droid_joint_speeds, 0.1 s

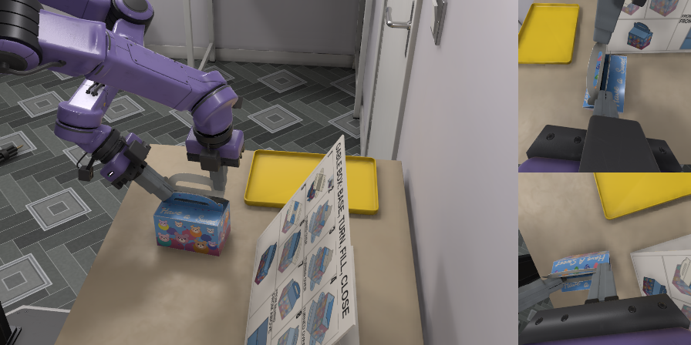R joints 109 2 37 69 -20 -53 145, 576 -15 143, 1 21 -98, 100 -9 -1, 0. L joints 64 19 79 109 -19 105 -122, 466 -20 110, 71 -1 -70, -12 -99 -11, 0. Torso joints 842. Base. Camera 761 -916 837, -10 80 -59, 99 12 0

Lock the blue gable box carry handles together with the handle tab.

[-0.02, 0.00, 0.00, -0.03, 0.01, -0.02, -0.01, 1.00, -0.05, 0.05, 0.06, 0.01, 0.07, -0.14, 0.06, 1.00, 0.000, 0.000, 0.000, 0.00]
